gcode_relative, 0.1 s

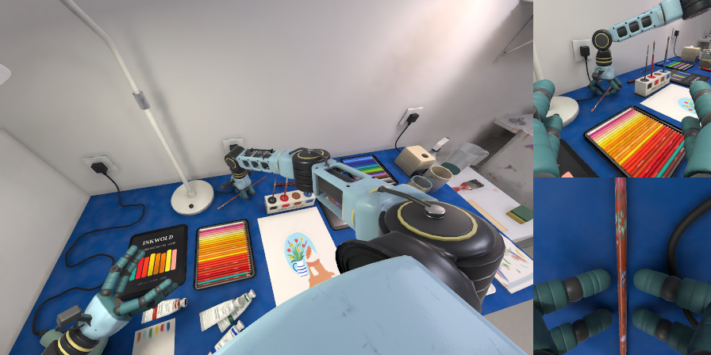R 577 -226 -7, 0 0 -100, 99 13 0, 16, tips 19 -16 109, 19 16 109, -19 16 109, -19 -16 109. L 366 118 193, 38 -93 0, -93 -38 0, 112, tips 19 66 131, 19 -66 131, -19 -66 131, -19 66 131. Base. Head -34 49. Camera 117 -43 657, 54 -37 -75, -56 -83 0

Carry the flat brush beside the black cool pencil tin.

T1 G91 G1 X0.0 Y0.0 Z0.0 A0.0 B0.0 C0.0 S5.6
